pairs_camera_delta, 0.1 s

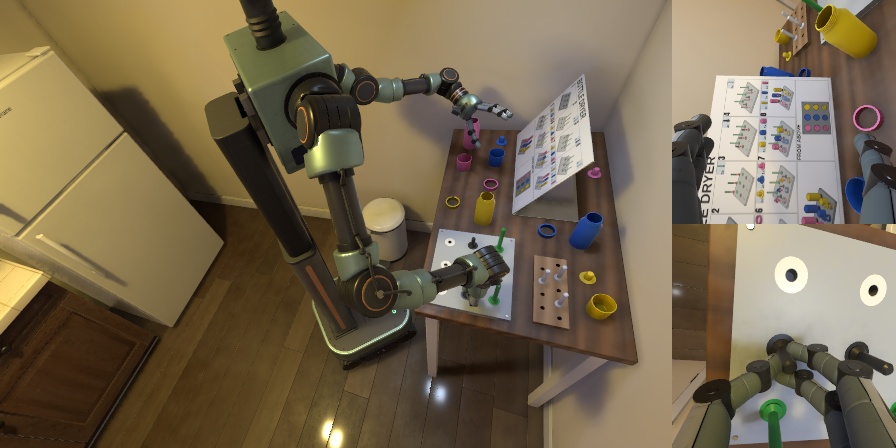R 393 200 962, 18 45 88, 11 -89 44, 0, tips 0 -8 145, 12 10 147, -12 -2 143. L 520 -313 1098, 57 79 -21, -25 42 87, 126, tips 0 75 145, 12 -74 147, -12 -74 147. Base. Camera 994, -23 -60 -77

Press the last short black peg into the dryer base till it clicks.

R: position x=+1 y=+3 z=+5 rotation rx=+0.0 ry=+0.1 rz=+0.1 thumb thumb_x=+0 thumb_y=+15 thumb_z=-8 index index_x=+0 index_y=-23 index_z=-12 middle middle_x=+0 middle_y=-6 middle_z=-4 | L: position x=+0 y=+0 z=+0
